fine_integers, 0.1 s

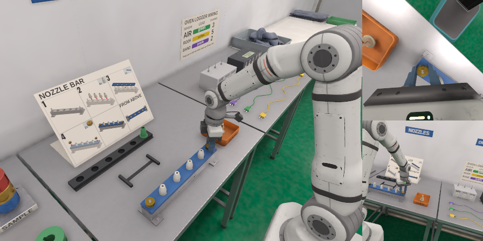R 472 -127 75, -1 0 -100, -63 78 1, 29. Base. Camera 205 504 716, 43 -66 -61, -82 -57 4
47215,-12750,7494,10486,-29547,-51,2879,0,0,0

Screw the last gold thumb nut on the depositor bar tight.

47438,-12727,7477,2608,-31268,56,1760,-6,0,0
